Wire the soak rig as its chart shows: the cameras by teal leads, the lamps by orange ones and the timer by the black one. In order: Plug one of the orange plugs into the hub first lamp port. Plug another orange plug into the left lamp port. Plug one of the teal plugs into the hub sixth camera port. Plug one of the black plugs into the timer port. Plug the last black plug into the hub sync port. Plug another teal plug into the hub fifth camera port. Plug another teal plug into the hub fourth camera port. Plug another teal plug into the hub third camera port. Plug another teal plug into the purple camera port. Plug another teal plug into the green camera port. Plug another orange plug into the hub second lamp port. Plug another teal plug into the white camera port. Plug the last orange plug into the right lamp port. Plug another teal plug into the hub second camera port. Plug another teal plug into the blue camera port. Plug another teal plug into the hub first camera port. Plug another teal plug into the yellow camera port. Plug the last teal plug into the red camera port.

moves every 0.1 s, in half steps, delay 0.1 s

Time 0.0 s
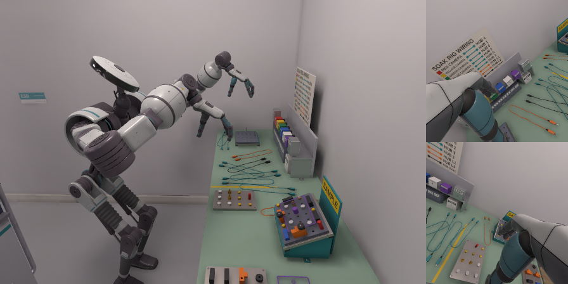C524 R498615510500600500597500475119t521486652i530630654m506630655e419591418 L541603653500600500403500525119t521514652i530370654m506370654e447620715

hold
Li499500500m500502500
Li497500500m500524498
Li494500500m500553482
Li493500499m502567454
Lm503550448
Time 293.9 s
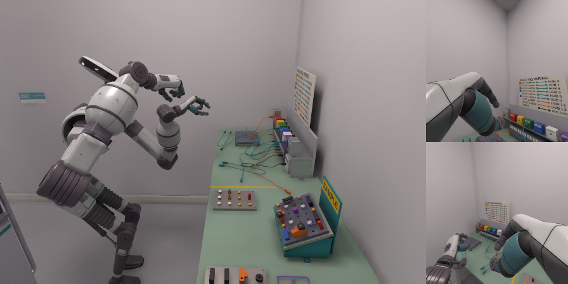C524 R453575530505578562593474525009t521537653i523579655m509554592e387608404 L487615609585549518477567430012t521465653i523419655m509446593e414706632

L549532489491540489500e452520582
L552540489489540491500e441524578
L553544488489542491500e437522574
L556550485489542491500e437520574
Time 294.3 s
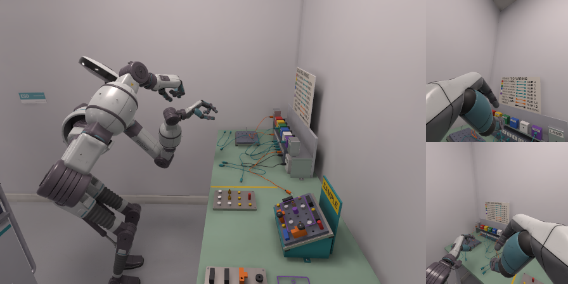C524 R453574530505578562593474525009t521537653i523579655m509554592e387608404 L498621606589544491462564433012t521465653i523419655m509446593e404711646

L558556484488540492500e440514571
L559560483486540493500
L559564483486540496500
L557570480486540499500
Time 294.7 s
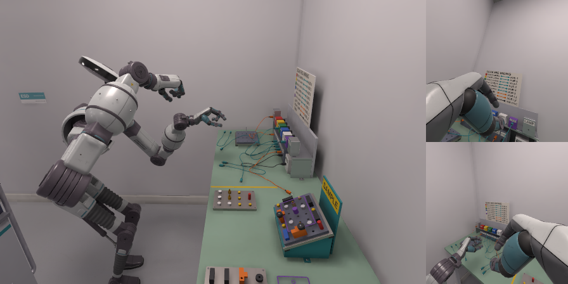C524 R453574530505578562593474525009t521537653i523579655m509554592e387608404 L509632601585538464447561441012t521465653i523419655m509446593e393713659

L555570478486540502500e477486565
L555572475487540506500e491474569
L553570475488538511500e508462570
L547566472488538516500e520452571
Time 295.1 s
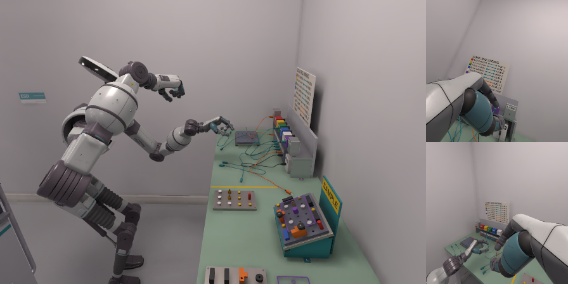C524 R453574530505578562593474525009t521537653i523579655m509554592e387608404 L520646595571536439431555452012t521465653i523419655m509446593e389711671

L543562473490536519500e532440573
L539558471493534522500e542426575
L536558471496534522500
L533556471498534525500
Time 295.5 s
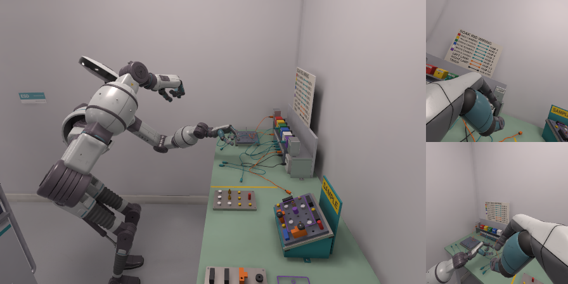C524 R453574530505578562593474525009t521537653i523579655m509554592e387608404 L527659589549539422415542468012t521465653i523419655m509446593e394700684

L533554471501534526500
L530552471504532526500
L529552472505532527500
L527554473509530529500e574392517
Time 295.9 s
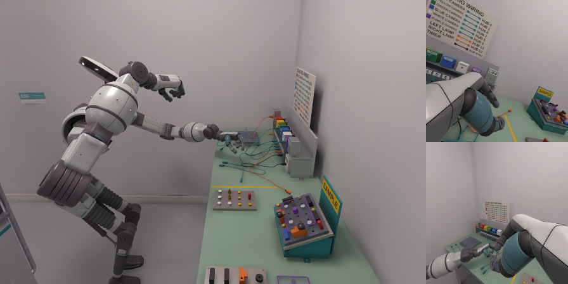C524 R453575530505578562593474525009t521537653i523579655m509554592e387608404 L533670582523546414404526488012t521465653i523419655m509446593e407680696

L529552475512530526500e570424489
L526558469514530525500
L528556468513530523500
L525552470513526521500
